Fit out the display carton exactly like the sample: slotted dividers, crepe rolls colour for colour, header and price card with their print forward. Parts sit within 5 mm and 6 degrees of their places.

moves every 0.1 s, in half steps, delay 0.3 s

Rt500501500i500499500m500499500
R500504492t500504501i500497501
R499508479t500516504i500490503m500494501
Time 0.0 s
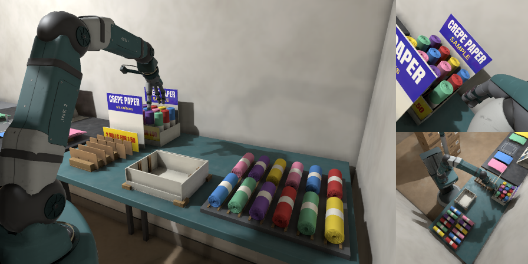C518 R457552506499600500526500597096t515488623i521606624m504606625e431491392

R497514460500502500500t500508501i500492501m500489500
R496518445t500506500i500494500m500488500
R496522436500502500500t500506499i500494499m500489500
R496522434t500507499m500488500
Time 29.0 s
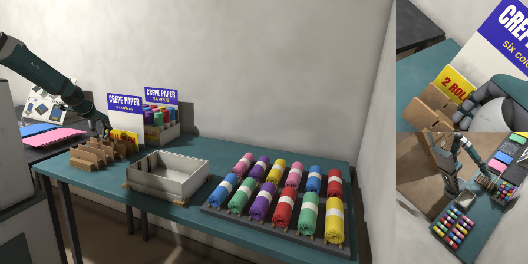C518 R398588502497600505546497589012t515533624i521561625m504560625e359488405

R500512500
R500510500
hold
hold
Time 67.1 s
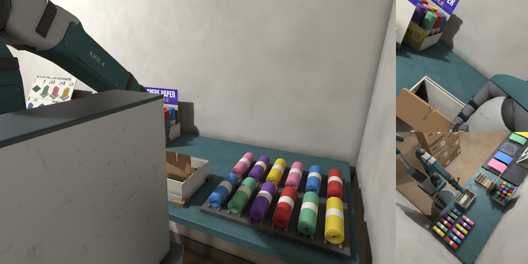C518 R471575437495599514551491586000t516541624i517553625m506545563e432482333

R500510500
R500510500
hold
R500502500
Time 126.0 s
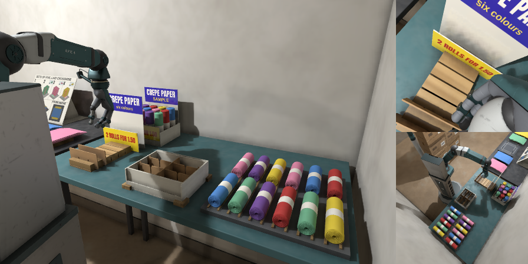C518 R402566483461580454552560561011t515534624i522560625m505560625e388500400

R447500511500496500500 B482500490
R447500511500496500500 B482500490
R449500511 B482500490
R447500512500496500500 B482500490
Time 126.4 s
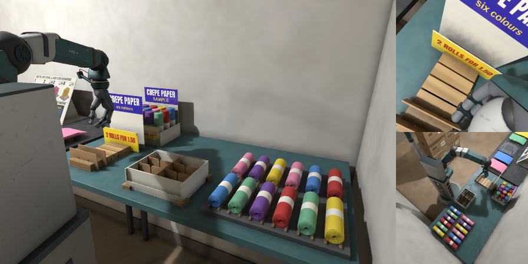C518 R402566483461580454552560560011t515534624i522560625m505560625e393500400

R447498510500496500500 B482500490
R447498511500496500500 B481500491
R447500511500496500500 B481500491
R449500511500496500500 B482500490
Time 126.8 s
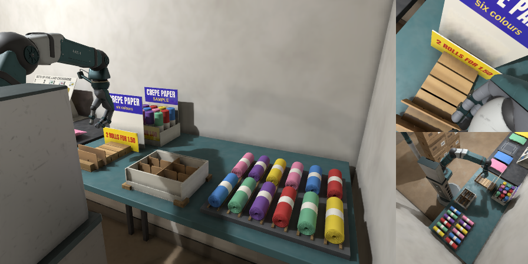C518 R402566483461580454552560560011t515534624i522560625m505560625e398501399

R449500511 B483500490
R449500512500498500500 B483500491
R449500510500496500500 B482500491
R449500510500496500500 B483500491
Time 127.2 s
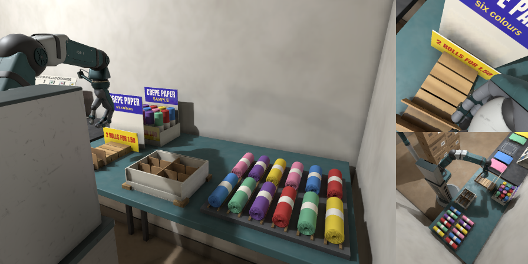C518 R402566483461580454552561560011t515534624i522560625m505560625e403502398

R451500510500496500500 B483500491
R451500510 B484500491
R453500510500498500500 B484500491
R455500510500496500500 B484500491
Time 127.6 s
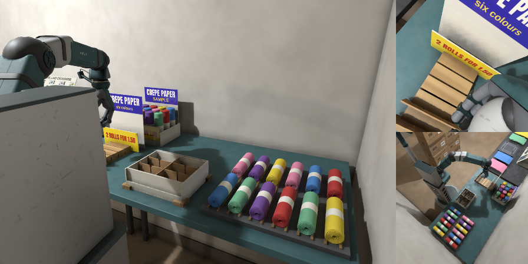C518 R402566483461580454552561560011t515534624i522560625m505560625e407503398

R454500508500496500500 B484500492
R456500508500496500500 B485500492
R454500509 B486500493
R456500508500498500500 B486500493
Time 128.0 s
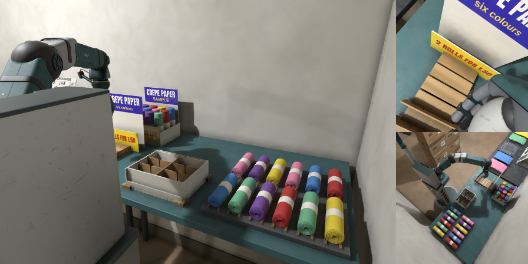C518 R402566483461580454552561560011t515534624i522560625m505560625e411505398

R460500507500498500500 B486500493
R462498507500496500500 B487500493
R464500506 B488500493
R465502509500498500500 B489500494
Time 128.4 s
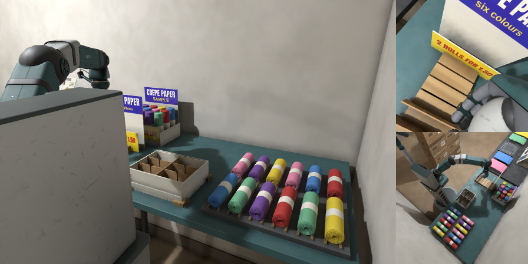C518 R402566483461579454552561560011t515534624i522560625m505560625e414508398

R466500506500498500500 B489500494
R466498506 B489500495
R470500505500498500500 B490500495
R472500504502496499500 B491500495
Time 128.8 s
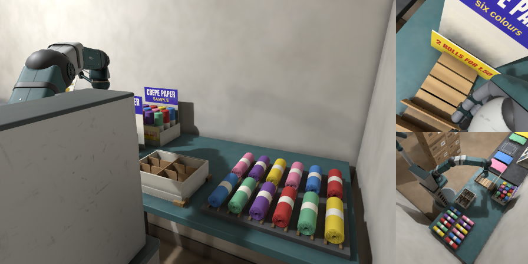C518 R402566483461579454552561560011t515534624i522560625m505560625e417510399

R474500506 B491500495
R476500505500498500500 B492500496
R478500504 B493500497
R477500503500498500500 B494500497
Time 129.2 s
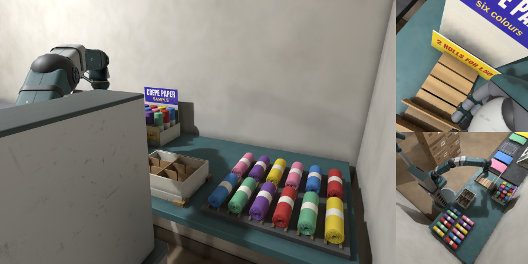C518 R402566483461580454552561560011t515534624i522560625m505560625e419512399

R481500501 B494500497
R484500502 B495500497
R486500503 B496500498
R487500501500498500500 B497500499
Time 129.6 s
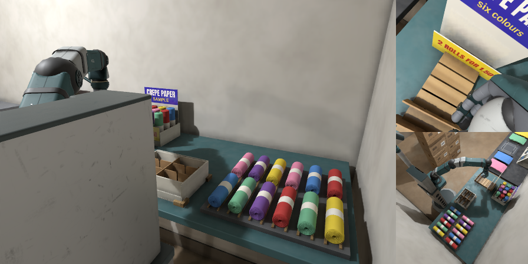C518 R401566483461580454552560561011t515534624i522560625m505560625e420514399

R489500500 B497500499
R492500501
B499500500
R496500500
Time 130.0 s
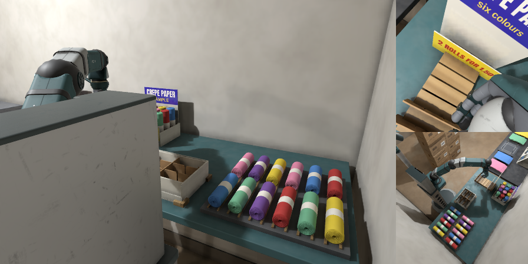C518 R401566483461580454552560561011t515534624i522560625m505560625e421515399

hold
hold
hold
R498502501507500501500
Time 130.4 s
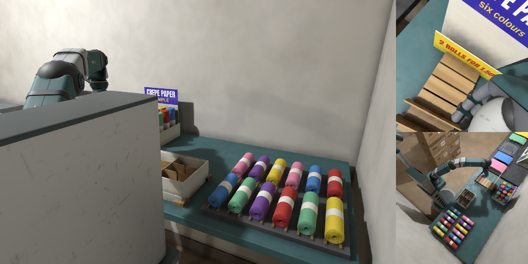C518 R401566483461580454551560561011t515534624i522560625m505560625e421516399

R497506499513500501500
R496508495520502502500
R493510494528502504500
R491510495530502505500
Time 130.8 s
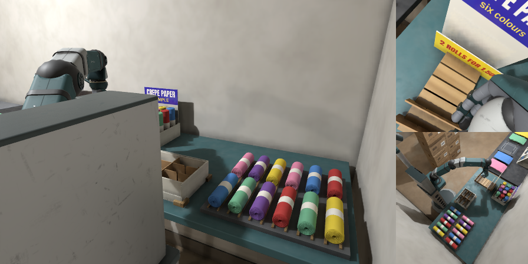C518 R400567483461580455551559562011t515534624i522560625m505560625e421514398

R493512494530502505500
R494514496531502507500
R496512495533502506500
R495512493531500507500
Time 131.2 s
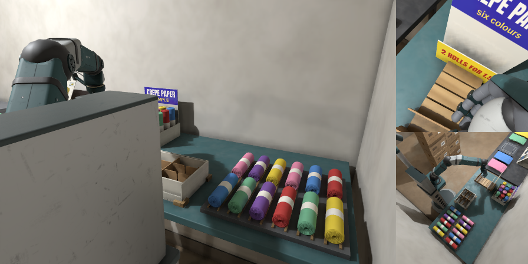C518 R399569483458586470550549571011t515534624i522560625m505560625e422503388

R496514495530500505500
R494514496531502507500
R494514496531502507500
R496514495531502507500
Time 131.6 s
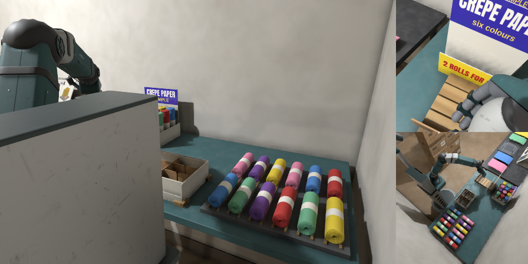C518 R397572482455589490549534580011t515534624i522560625m505560625e423495377

R494516496529500507500
R494518496529500507500
R494520496529500507500
R494528496529500507500
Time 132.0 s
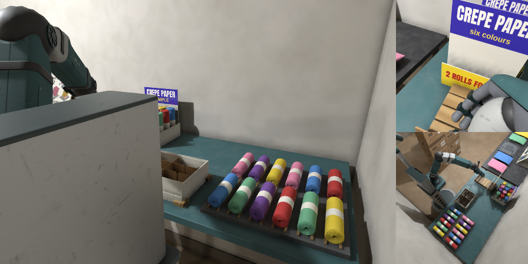C518 R396575482451586510549518585011t515534624i522560625m505560625e424491370

R495536498525500507500
R497538499515500505500
R498530501
R500516500
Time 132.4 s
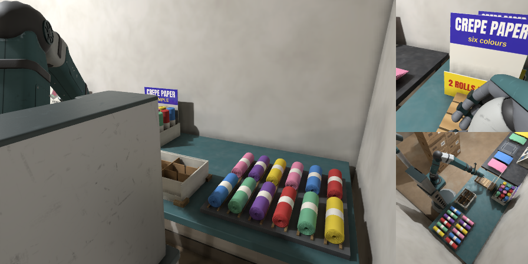C518 R394579482447580528548502587011t515534624i522560625m505560625e424490368

hold
hold
R500500500
hold
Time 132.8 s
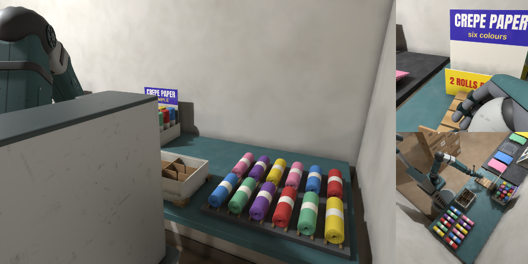C518 R394585482445577533549497587011t515534624i522560625m505560625e423492371

R499504498
R501508497
R501512497500500500500
R502512499
R500512500
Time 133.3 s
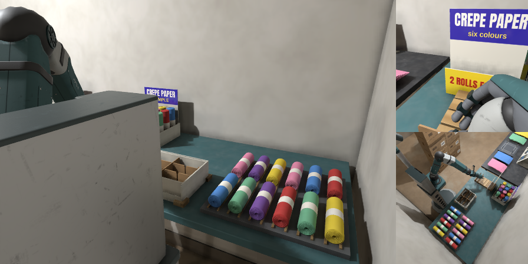C518 R394585482445577533549497587011t515534624i522560625m505560625e423492371

R500512500
R500512500
R500512500
R500512500
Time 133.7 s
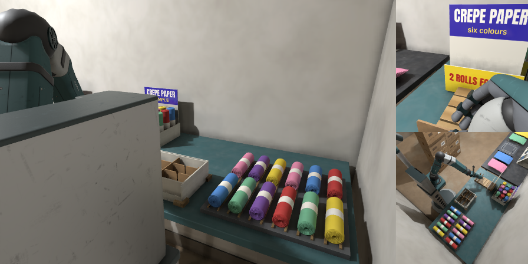C518 R394588482445577533549497587011t515534624i522560625m505560625e423493372

R500512500
R500510500
hold
R500502500
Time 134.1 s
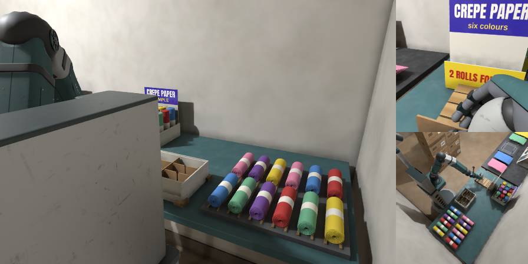C518 R394591482445577533549497587011t515534624i522560625m505560625e423494374

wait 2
Rt500504500i500497500m500496500
hold
Rt500504500m500496500
Rt500504500i500497500m500496500
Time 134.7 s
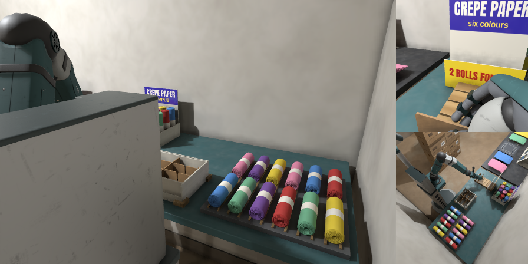C518 R394592482445577533549497587011t515534624i522560625m505560625e423494375

Rm500496500
Rt500504500i500497500m500496500
Rt500499500i500497501m500501500
Ri500497501
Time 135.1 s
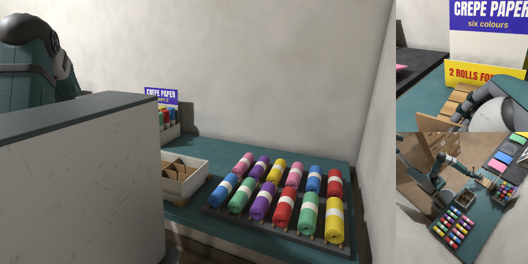C518 R394592482445577533549497587002t515538624i522557625m505555625e423494375

Ri499495500
Rt500508498i499497498m500496499
Rt501516495i499493496m500494498
R500498500t502523491i499490494m500492496
